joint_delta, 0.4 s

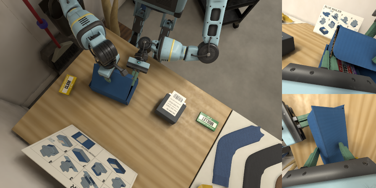R joints 96 9 -84 71 80 -91 -28, 534 -19 956, 0 1 -100, 100 -1 0, 63. L joints 61 25 -88 105 -32 -85 99, 521 79 900, 97 6 -22, 8 -99 7, 2. Torso joints 480. Base. Camera 803 209 1766, -27 -7 -96, -39 92 4

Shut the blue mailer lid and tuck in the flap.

R499500498499495505499494 L499501498502493503504501
